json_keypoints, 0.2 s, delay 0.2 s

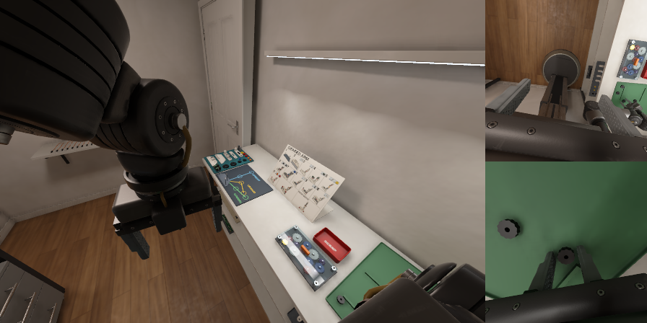R 66 -531 18, 0 0 -100, -83 56 0, 35. L 316 -1 537, 0 0 -100, 0 -100 0, 110. Base. Head -23 34. Camera 132 -35 800, 76 -32 -57, -39 -92 0
{"right": {"points": [66.0, -531.3, 137.8, 88.8, -546.8, 17.7, 43.0, -515.6, 17.8]}, "left": {"points": [316.6, -1.3, 656.6, 316.6, -66.3, 536.6, 316.3, 63.7, 536.6]}, "base": [0.0, 0.0, 0.000], "head": [-0.399, 0.601]}

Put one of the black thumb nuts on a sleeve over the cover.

{"right": {"points": [66.2, -531.2, 138.1, 74.4, -536.9, 18.1, 57.6, -525.4, 18.1]}, "left": {"points": [316.5, -1.3, 656.6, 316.6, -66.4, 536.6, 316.2, 63.6, 536.6]}, "base": [-0.1, 0.0, 0.000]}
